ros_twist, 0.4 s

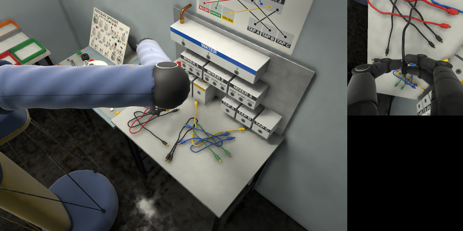R 670 -290 967, 6 -15 -99, 93 37 0, 6, tips 0 -17 158, 15 8 161, -15 15 160. Base. Camera 255 -969 1961, 35 49 -80, 76 -64 -6

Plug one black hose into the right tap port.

twist: {linear: {x: -0.001, y: 0.054, z: 0.106}, angular: {x: -0.14, y: -0.07, z: 0.40}}
gripper: {position: 0.000}
thumb: {thumb_x: 0.000, thumb_y: 0.000, thumb_z: 0.000}
index: {index_x: 0.000, index_y: 0.000, index_z: 0.000}
middle: {middle_x: 0.000, middle_y: 0.000, middle_z: 0.000}
cmd_vel: {linear: {x: 0.000, y: 0.000}, angular: {z: 0.000}}
